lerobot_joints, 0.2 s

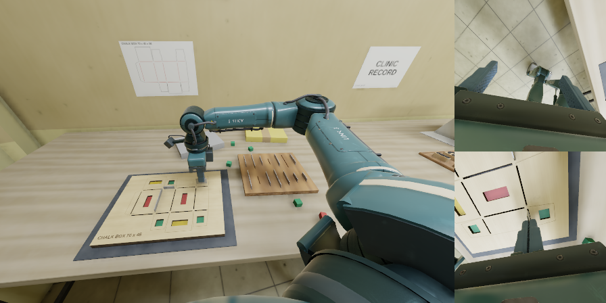R joints 98 44 -98 102 -85 87 -3, 462 -188 60, 0 0 -100, 87 -49 0, 1. L joints 77 80 -60 118 -84 106 -125, 360 369 127, 0 0 -100, 30 -95 0, 110. Torso joints 331. Base. Head -34 35. Camera 102 -50 426, 68 -46 -57, -56 -83 0
{"right_j1.pos": 97.6, "right_j2.pos": 44.0, "right_j3.pos": -97.5, "right_j4.pos": 102.2, "right_j5.pos": -85.1, "right_j6.pos": 86.7, "right_j7.pos": -3.0, "right_grip.pos": 1, "left_j1.pos": 77.4, "left_j2.pos": 80.0, "left_j3.pos": -60.4, "left_j4.pos": 117.9, "left_j5.pos": -84.0, "left_j6.pos": 106.1, "left_j7.pos": -124.5, "left_grip.pos": 100, "t1.pos": 330.5, "forward.pos": 0.0, "left.pos": 0.0, "turn_left.pos": 0.0, "pan.pos": -34.3, "tilt.pos": 34.5}

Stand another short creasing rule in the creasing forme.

{"right_j1.pos": 97.1, "right_j2.pos": 44.2, "right_j3.pos": -97.7, "right_j4.pos": 102.5, "right_j5.pos": -85.5, "right_j6.pos": 86.3, "right_j7.pos": -2.8, "right_grip.pos": 0, "left_j1.pos": 77.4, "left_j2.pos": 80.0, "left_j3.pos": -60.4, "left_j4.pos": 117.9, "left_j5.pos": -84.0, "left_j6.pos": 106.1, "left_j7.pos": -124.5, "left_grip.pos": 100, "t1.pos": 330.5, "forward.pos": -0.1, "left.pos": -0.1, "turn_left.pos": 0.0, "pan.pos": -34.3, "tilt.pos": 34.5}
